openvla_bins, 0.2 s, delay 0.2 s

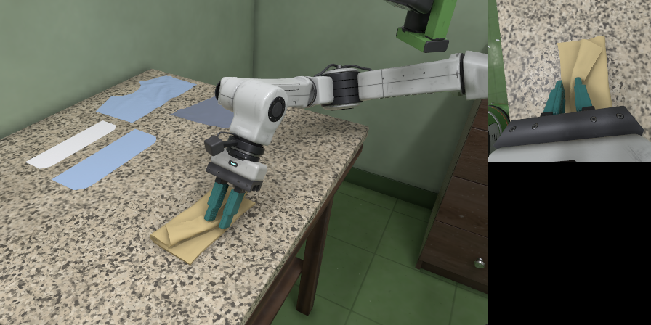R -47 103 733, -35 93 13, -84 -37 39, 22. Camera 1286, 2 -82 -57

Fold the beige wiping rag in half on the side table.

132 131 124 128 128 128 60
